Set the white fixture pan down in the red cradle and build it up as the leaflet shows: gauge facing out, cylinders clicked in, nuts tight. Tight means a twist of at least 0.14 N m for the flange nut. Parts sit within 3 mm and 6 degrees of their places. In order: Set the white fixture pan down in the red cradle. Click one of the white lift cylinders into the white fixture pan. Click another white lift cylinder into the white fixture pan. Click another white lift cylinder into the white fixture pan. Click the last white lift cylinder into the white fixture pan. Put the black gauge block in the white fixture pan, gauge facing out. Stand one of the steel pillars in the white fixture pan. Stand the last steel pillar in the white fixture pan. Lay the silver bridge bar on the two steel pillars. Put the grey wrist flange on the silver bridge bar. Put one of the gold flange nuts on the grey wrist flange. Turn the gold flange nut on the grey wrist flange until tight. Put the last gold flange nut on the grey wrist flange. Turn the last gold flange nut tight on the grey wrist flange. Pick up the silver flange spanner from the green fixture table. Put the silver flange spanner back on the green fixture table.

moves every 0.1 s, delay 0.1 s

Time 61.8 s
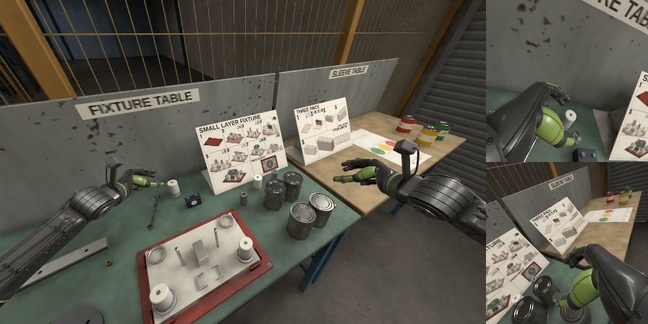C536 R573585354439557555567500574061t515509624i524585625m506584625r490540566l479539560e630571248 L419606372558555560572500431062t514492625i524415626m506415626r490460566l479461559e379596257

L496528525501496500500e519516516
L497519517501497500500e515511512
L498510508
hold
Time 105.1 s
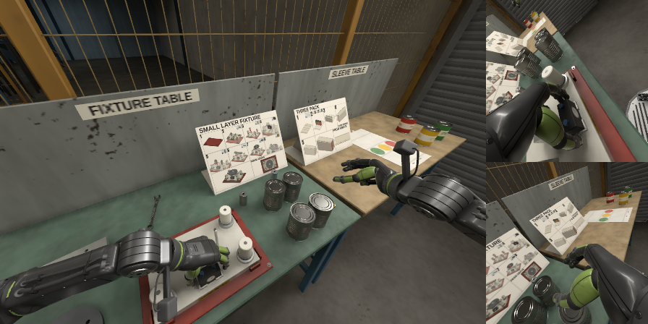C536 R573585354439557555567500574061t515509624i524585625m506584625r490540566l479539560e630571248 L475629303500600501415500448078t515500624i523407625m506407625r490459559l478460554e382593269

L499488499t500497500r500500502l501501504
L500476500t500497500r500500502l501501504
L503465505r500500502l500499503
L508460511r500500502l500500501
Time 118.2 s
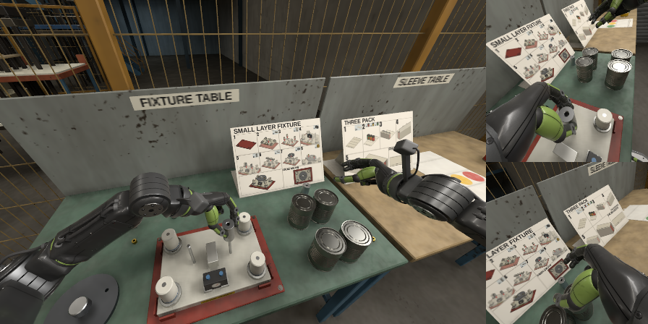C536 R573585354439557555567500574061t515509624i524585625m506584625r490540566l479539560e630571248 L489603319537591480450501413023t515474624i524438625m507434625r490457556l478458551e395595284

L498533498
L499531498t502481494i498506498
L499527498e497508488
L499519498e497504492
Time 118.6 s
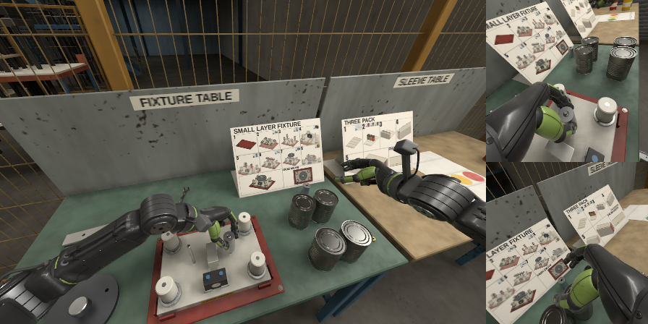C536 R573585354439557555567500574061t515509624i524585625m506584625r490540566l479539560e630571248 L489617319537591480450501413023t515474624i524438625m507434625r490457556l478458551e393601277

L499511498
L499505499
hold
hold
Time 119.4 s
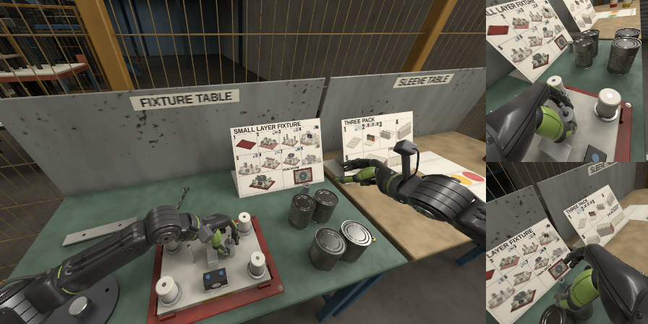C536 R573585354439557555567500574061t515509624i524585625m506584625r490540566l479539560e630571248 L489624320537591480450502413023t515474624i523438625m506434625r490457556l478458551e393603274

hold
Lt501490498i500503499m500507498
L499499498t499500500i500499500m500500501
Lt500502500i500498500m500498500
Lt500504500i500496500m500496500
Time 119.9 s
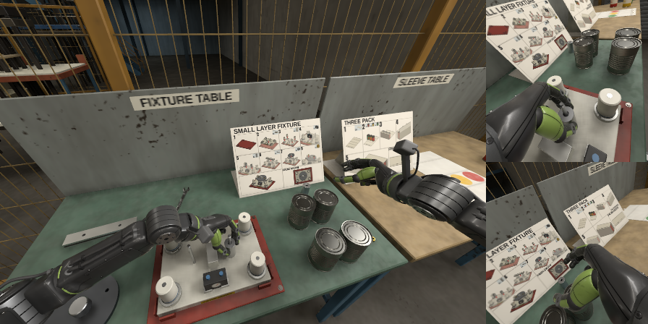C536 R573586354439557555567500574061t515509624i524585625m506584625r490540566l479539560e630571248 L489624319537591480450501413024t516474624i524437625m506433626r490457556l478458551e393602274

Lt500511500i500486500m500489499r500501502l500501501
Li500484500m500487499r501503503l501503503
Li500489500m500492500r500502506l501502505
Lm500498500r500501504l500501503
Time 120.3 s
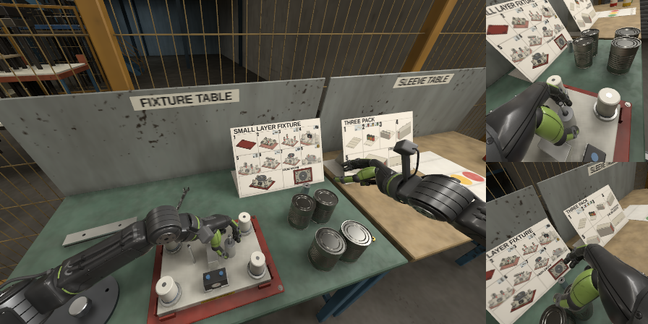C536 R573585354439557555567500574061t515509624i524585625m506584625r490540566l479539560e630571248 L489624319537591480450501413045t515483624i524424625m506423625r490459558l478460552e393603274

Lr500500503l500500502
L498498500r500500502l500500502
L491496504r500500502
L483494509r500500502l501500502
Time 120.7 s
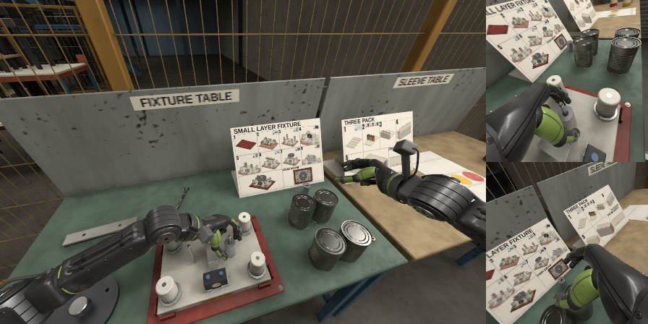C536 R573586354439557555567500574061t515509624i524585625m506584625r490540566l479539560e630571248 L489624319537591480450501413051t515486624i524420625m506420625r490460563l478461556e393602274

L475491513r500500502l501500502
L472489514r500500502
L476491512
L482493509
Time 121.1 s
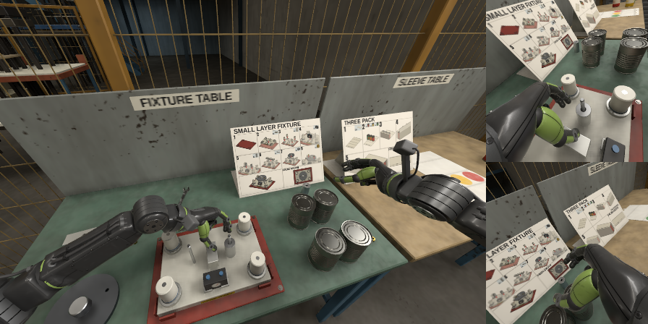C536 R573585354439557555567500574061t515509624i524585625m506584625r490540566l479539560e630571248 L480621325537591480450501413051t515486624i524420625m506420625r490460565l479461559e387597273

L490496505
hold
hold
hold
R499499512499496499500t501504500i500499500m501499500 L493495501500496498500
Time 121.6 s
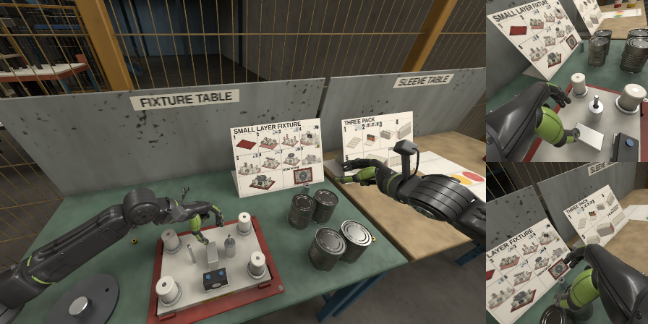C536 R573585354439557555567500574061t515509624i524585625m506584625r490540566l479539560e630571248 L475619328537591480450501413051t515486624i524420625m506420625r490460566l479461559e385595272

R498499527498492498500t501508500i499496500m500497500r500500498l500501498 L486491505501491496500t500501500i500499500m500499500
R497499540498488497500t500504500i500498500m500498500r499500500l500500499 L480488508501488494500
R497502546498485497500t500499500r500500501l501500500 L476487509500485493500
R497513539498483496500m500501500l500500501 L475486510500484493500m500499500
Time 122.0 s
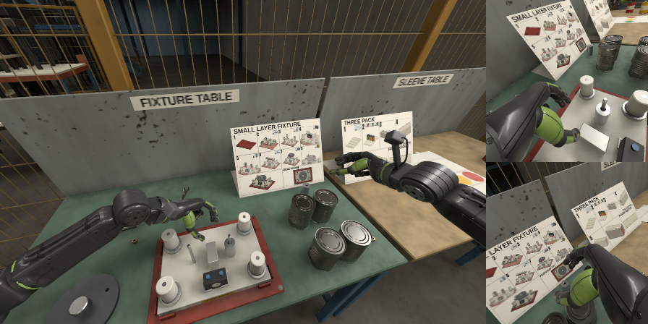C536 R573586365435560546558500581053t515514624i523582625m506582625r490540565l478539559e625578258 L470616330544589485461504408052t515487624i524420625m506420625r490460566l479461559e381593268

R497527528499483495500 L475485509501485493500t500502500i500499500m500499500
R499538520499484496500 L475484508501485492500
R500545515499484496500 L475484508501484492500i500498500m500498500
R500548513499484495500 L476485509501484493500m500499500
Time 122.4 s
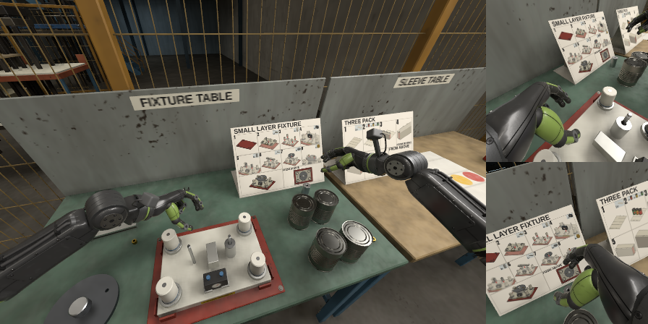C537 R571597378429565527535500594056t515512624i524582625m506583625r490540566l478539560e618584271 L460610335556583498484508402054t515488624i524419625m506419625r490460566l479461559e375588259

R499548513499485495500 L476485510501484493500t500501500i500498500m500498500
R499537510500488496500 L476486510500484493500
R499526507500491497500 L475485509500484493500t500502500
R501513503 L476485509501484493500
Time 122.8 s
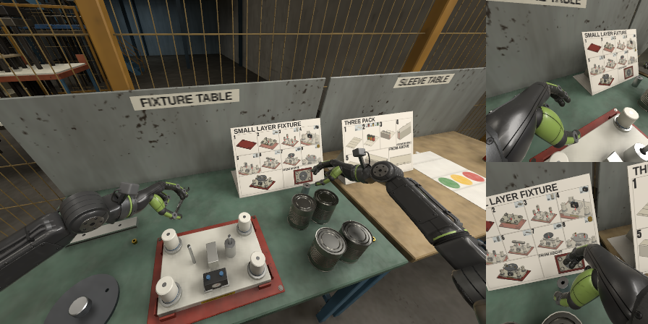C537 R571617384429569510514500599056t515512624i524582625m506583625r490540566l478539560e609590279 L449603340563576513510509401057t515489624i524417625m506417625r490460566l479461559e371584252

L477485508501485493500i500499500m500499500
L477485508501484493500t500501500
R500499498 L476485509501484493500t500501500i500498500m500498500
L477485510501484493500t500501500
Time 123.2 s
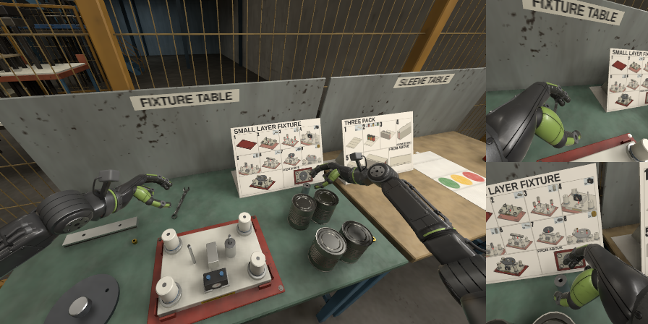C536 R571620385429571507510500599056t515512624i524582625m506583625r490540566l478539560e607591281 L439597345566569530534508406059t515490624i524416625m506416625r490460566l479461559e369580247

L477485510501484493500t500502500i500498500
L477486509500484493500
L478486508500485493500m500499500e500501500
L483488507501488494500
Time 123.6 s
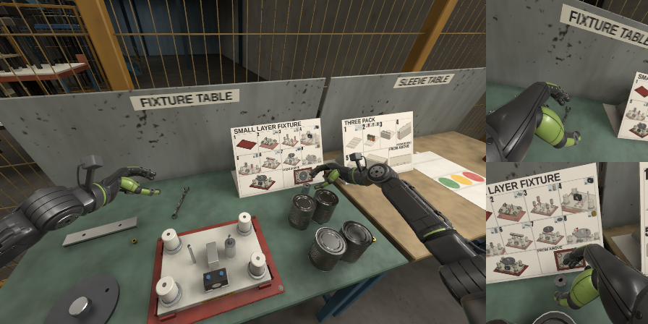C536 R571621385430571507510500599056t515512624i524582625m506583625r490540566l478539560e607591281 L428590350564561546556503417063t515492624i524414625m506415625r490460566l479461559e369580246

L488491505501491496500
L493495502
L498497500500498500500
hold
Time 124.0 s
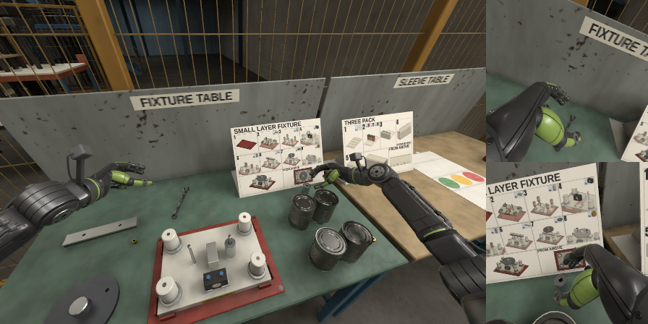C536 R571621385430571507510500599056t515512624i524582625m506583625r490540566l478539560e607591281 L423586353561557555567500426064t515492624i524414625m506414625r490460566l479461559e369581246

hold
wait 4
L501499498
hold
hold
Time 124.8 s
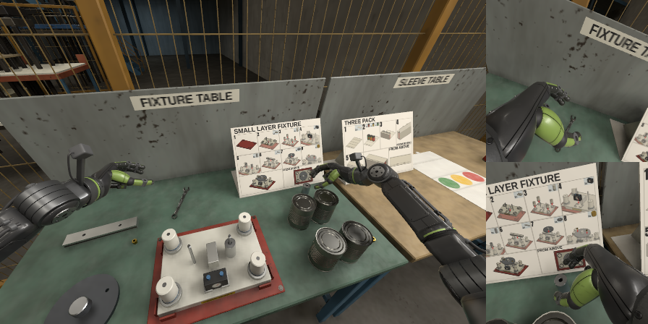C536 R571621385430571507510500599056t515512624i524582625m506583625r490540566l478539560e607591281 L423586353561557555567500426064t515492624i524414625m506414625r490460566l479461559e369581247

hold
R497508502500499500500
R494517504
R492519503
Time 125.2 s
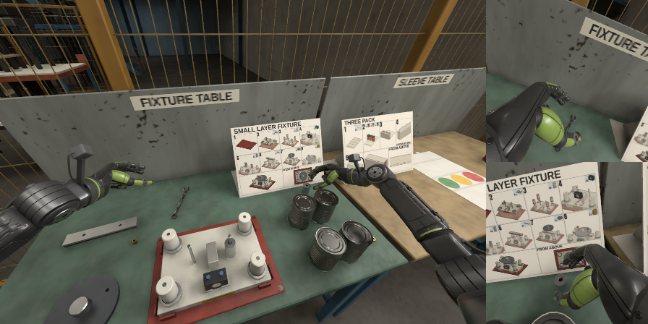C536 R570623385430571506509500600056t515512624i524582625m506583625r490540566l478539560e606592282 L423586353561557555567500426064t515492624i524414625m506414625r490460566l479461559e369581247

R491518502
R492516501
R493514499
R496508499
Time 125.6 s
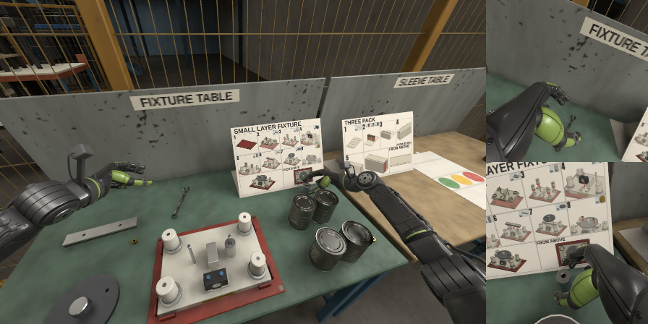C537 R567631386429571506509500600056t515512624i524582625m506583625r490540566l478539560e602595283 L423586353561557555568500426064t515492624i524414625m506414625r490460566l479461559e370581247

L500499499
hold
Rt500505500i500495500m500495500
hold
Rt500505500i500495500m500495500
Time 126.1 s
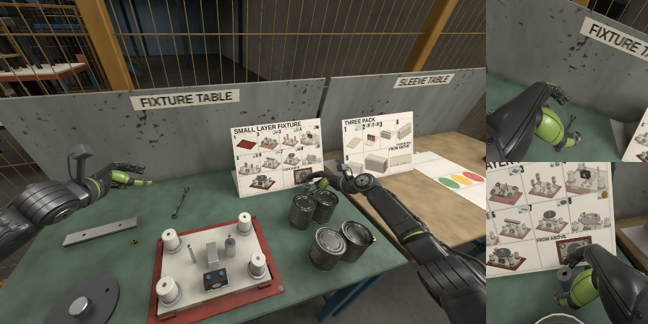C536 R566633387430571506509500600054t515512624i524581626m506582625r490540566l478539560e601596283 L423586353561557555567500426064t515492624i524414625m506414625r490460566l479461559e370581247

Rt500504500i500495500m500495500
Rt500504500i500495500m500495500
Rt500504500i500494500m500495500
Rt500504500i500494500m500495500
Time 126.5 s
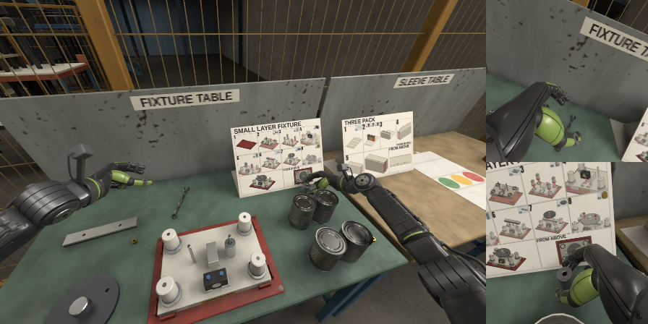C536 R566633387430571506509500600041t515518624i524574626m506574625r490540566l478539560e601596283 L423586353561557555567500426064t515492624i524414625m506414625r490460566l479461559e370581247

Rt500504500i500494500m500495500
Rt500504500i500494500m500498500
Rt500504500i500499500m500501500
Rt500504500
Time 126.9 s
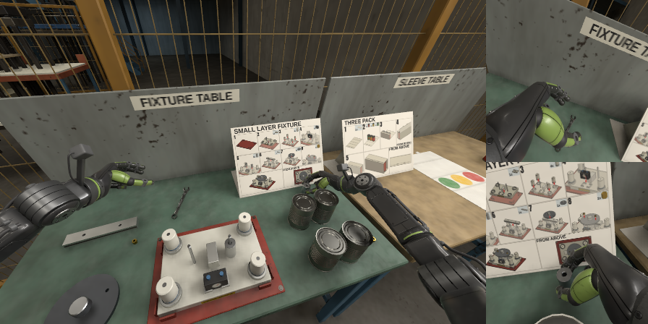C537 R566633387430571507509500600031t515523624i524567626m506570625r490540566l478539560e601596283 L423586353561557555567500426064t515492624i524414625m506414625r490460566l479461559e370581247

Rt500505500
Rt500505500
Rt500503499i499497499m500498499
Rt500510497i499493498m500494498r500500498l501500498
Rt501517494i499490497m500491497r500500497
Rt501519494i499489497r500500497l501500497
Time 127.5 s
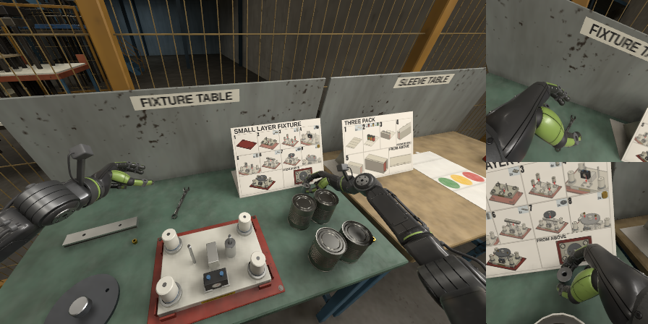C536 R566633387430571506509500600026t515528624i524567625m506570625r490540565l479539559e601596283 L423586353561557555567500426064t515492624i524414625m506414625r490460566l479461559e370581247

Rm500492498r500500497
Rr500500497l501500497
Rr500500497
R500498499r500500497l500500498
R500492499r500500497l500500498
R501484499
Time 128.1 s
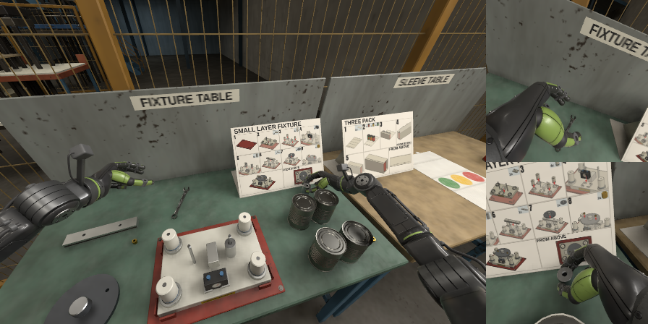C536 R566633387430571506509500600025t515528624i524566625m506569625r491540560l479539554e601596283 L423586353561557555567500426064t515492624i524414625m506414625r490460566l479461559e370581247

R500475499t503518495r500501498l500501498
R500471498
R500473498e508488501
R500479499r499501499l500501499
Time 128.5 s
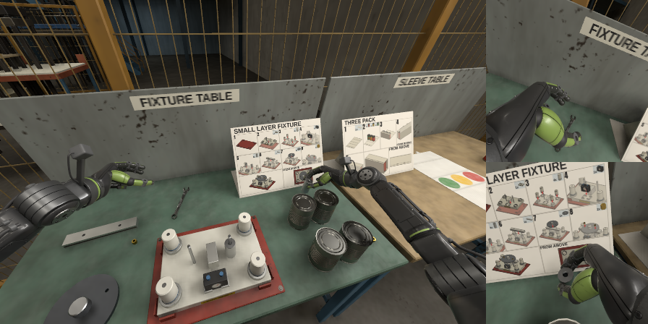C537 R566624386430571506509500600024t514528624i524566625m506570625r491540558l479540552e603593283 L423586353561557555567500426064t515492624i524414625m506414625r490460566l479461559e369581246

R501487499
hold
R500497499t504518494r500502499l500501499
hold
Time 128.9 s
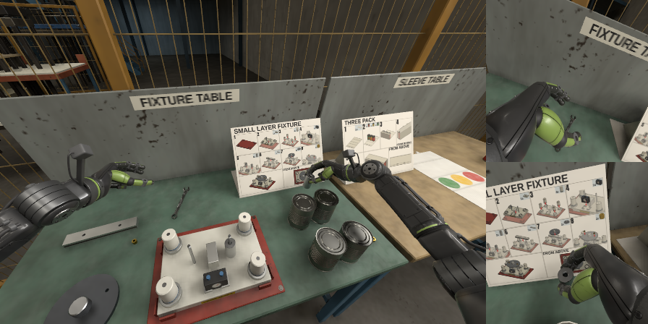C537 R566619386430571506509500600024t514528624i524566625m506569625r490541557l478541551e605591283 L423586353561557555567500426064t515492624i524414625m506414625r490460566l479461559e369581246

R498497498501499500500
R490491492501497500500
R481483485500495499500
R472476479500492498500
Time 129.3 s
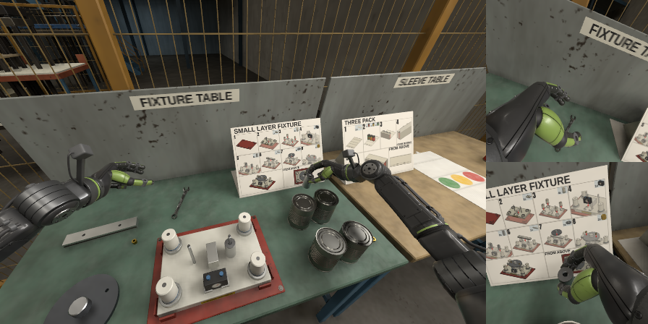C537 R564618385429571506507500600024t515529624i524566625m506569625r490543556l478542550e606591282 L423586353561557555567500426064t515492624i524414625m506414625r490460566l479461559e369581246

R465471475500490498500
R462469473500489499500
R462471473500488499500
R460475473500488499500
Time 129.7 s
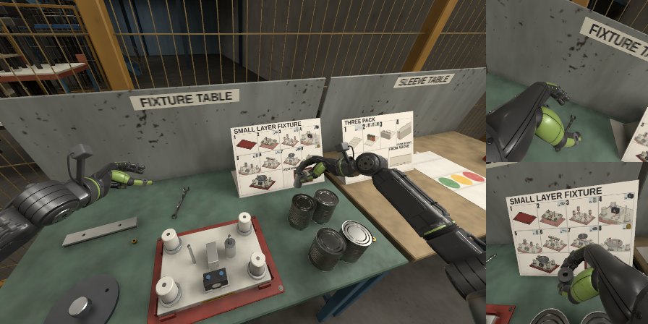C537 R550607375431573496494500600024t516529624i524566625m506569625r490543556l478542550e608588281 L423586353561557555567500426064t515492624i524414625m506414625r490460566l479461559e369581247

R459478472500488499500
R458482470500488498500e496495507
R457486470501489498500e494496509
R456490469501489499500
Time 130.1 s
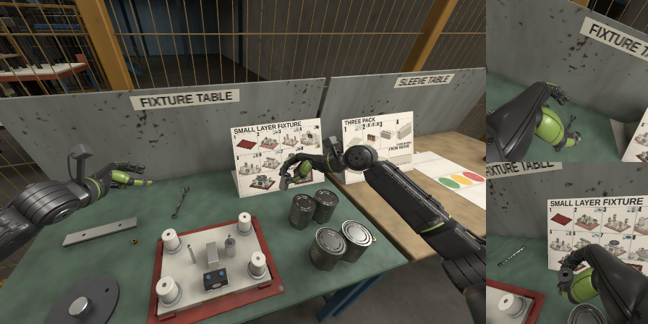C537 R532598362435574484476500597024t516529624i524566625m506569625r490543556l478542550e607586284 L423586353561557555567500426064t515492624i524414625m506414625r490460566l479461559e370581247

R456494468500488499500t503518495i498491498m499491497
R457495469500489499500
R456497469501489499500
R456498469501489499500
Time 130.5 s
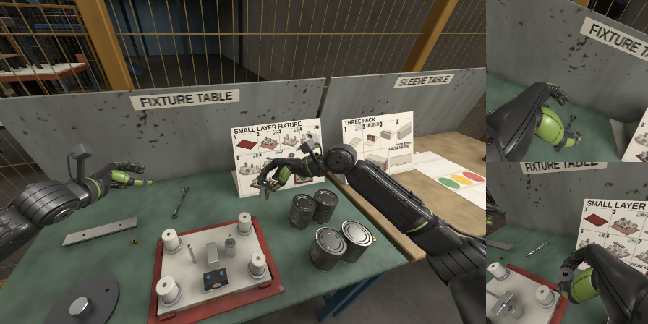C537 R513596348440576474460500592024t516529624i524567625m505569625r490543556l478542550e603587288 L423586353561557555567500426064t515492624i524414625m506414625r490460566l479461559e370581247

R455499469501489499500
R456498469501489499500
R457497469501489499500
R457498468501489499500
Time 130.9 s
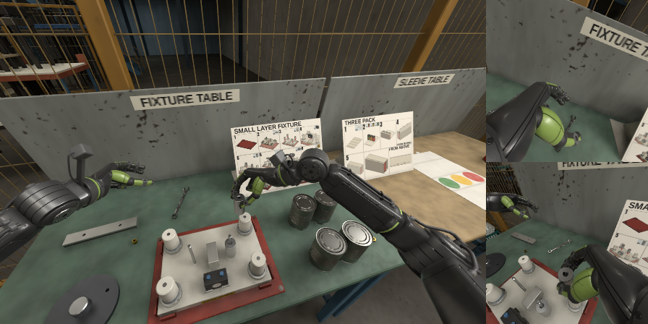C537 R493596334447578466445499584024t516529624i523567625m505569625r490543556l478542550e593590295 L423586353561557555568500426064t515492624i524414625m506414625r490460566l479461559e370581247

R456498468501489499500t501517494i499490497
R457498469501489499500
R458498470501490499500
R465498475501492499500e470495512
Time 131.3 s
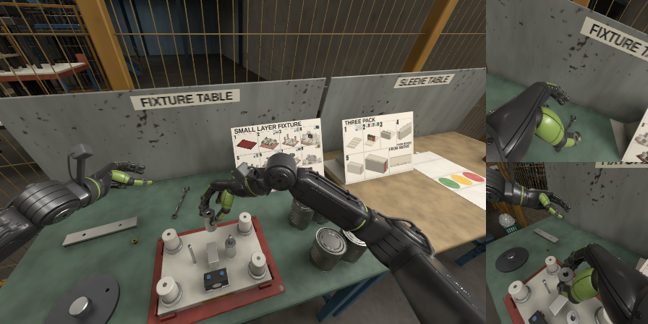C537 R474596321455579458432500573024t516529624i524566625m505569625r490543556l478542550e579591301 L423586353561557555568500426064t515492624i524414625m506414625r490460566l479461559e370581247

R476498482501494499500
R489498490500497500500
hold
hold
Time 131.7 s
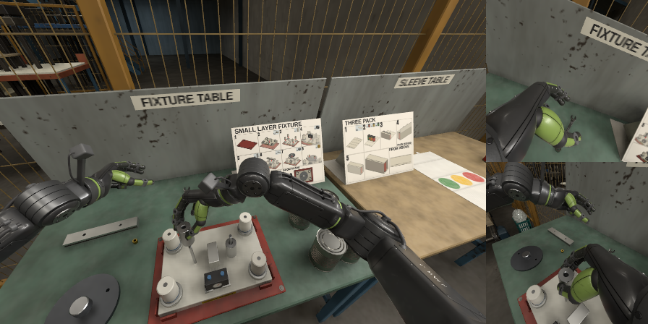C536 R463596312461580455425500566024t515529624i524566625m505569625r490543556l478542550e570589305 L423586353561557555568500426064t515492624i524414625m506414625r490460566l479461559e370582247

hold
hold
hold
hold
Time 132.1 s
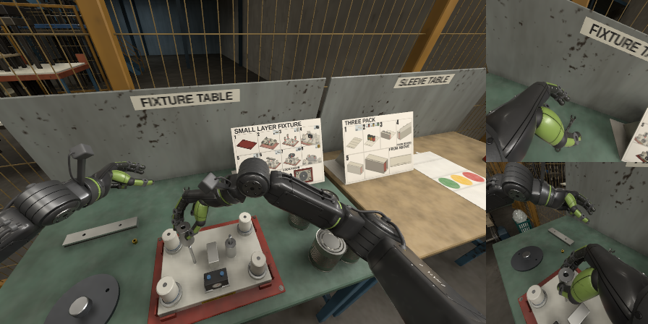C537 R462596312460580455425500566024t515528624i524566625m505569625r490543556l478542550e569589305 L423586353561557555567500426064t515492624i524414625m506414625r490460566l479461559e370582247

R502498499
hold
hold
hold
R502503497501500499500
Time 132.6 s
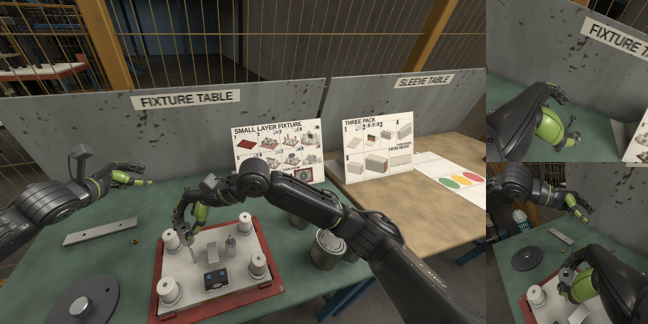C536 R463596312460580455425500566024t515528624i524566625m505569625r490543556l478542550e569589305 L423586353561557555567500426064t515492624i524414625m506414625r490460566l479461559e370582247

R503507495502500499500
R502507495502500499500t501517495i499491498m501491496
R502506498
R501506499
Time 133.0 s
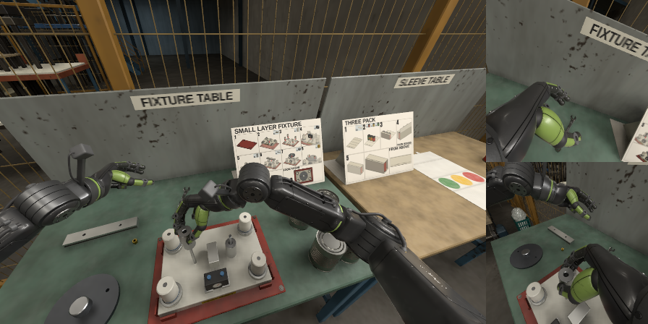C536 R463599311461581457425500566024t515528624i524566625m505569625r490543556l478542550e570591304 L423586353561557555567500426064t515492624i524414625m506414625r490460566l479461559e370582247

R501505499
R501502499
hold
hold
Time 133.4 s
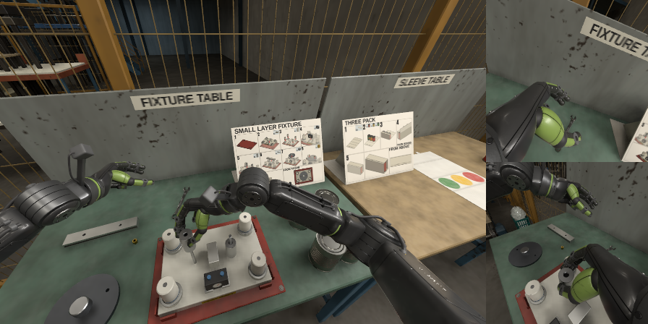C537 R463601311461581457425500566024t514528624i524565625m506569624r490543556l478542550e570592303 L423586353561557555567500426064t515492624i524414625m506414625r490460566l479461559e370582247

R502511499
R502525499
R502533499
R501534499
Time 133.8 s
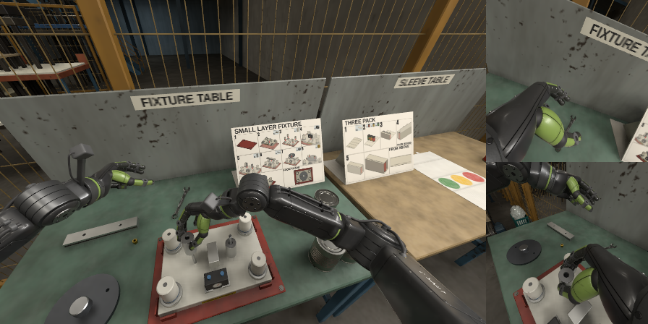C536 R463607311461581457425500566024t514528624i524565625m506569624r490543556l478542550e571595301 L423586353561557555567500426064t515492624i524414625m506414625r490460566l479461559e370582247

R502532499
R502527500
R502519499t503517495
R502511499
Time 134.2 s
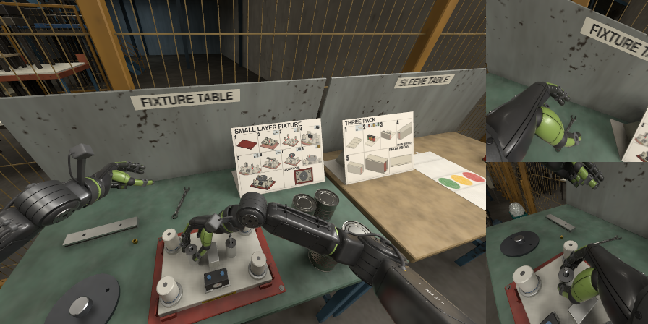C536 R463621311461581456425500566024t515528624i524566625m506569624r490543556l478542550e572602297 L423586353561557555567500426064t515492624i524414625m506414625r490460566l479461559e370582247

R502504500
hold
hold
hold
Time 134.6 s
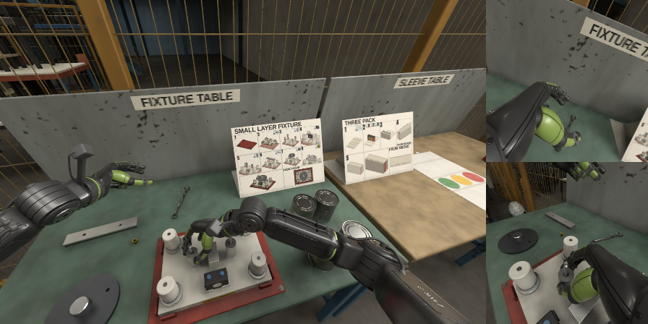C536 R463624312461581457425499566024t516528624i524566625m507569624r490543556l478542550e573603296 L423586353561557555567500426064t515492624i524414625m506414625r490460566l479461559e370582247

Rt501509498i499496499m499495499
Rt499500500i500500501m500500501
R502499499t500498500i500502500m500502500
Rt500496500i500504500m500504500
R501499499t500489500i500512499m500510500r500499502l500499501
Rt499488500i499513499m500512500r500497503l501498505
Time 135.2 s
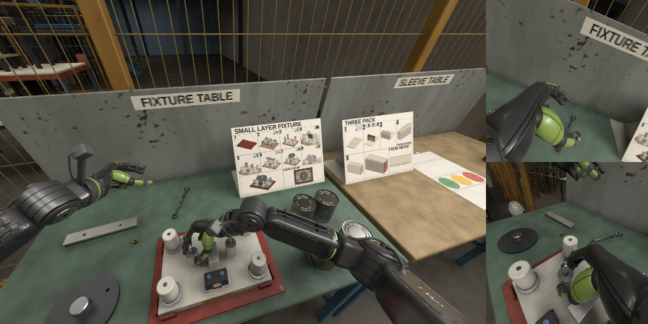C536 R463625312461581457425500566031t516525624i524570626m506573625r490543556l478542550e573603296 L423586353561557555567500426064t515492624i524414625m506414625r490460566l479461559e370582247

Ri500508499m500505500r500498506l500498504
Ri500502500r500499504l501498504
Rl500499504
R502498500r500500502
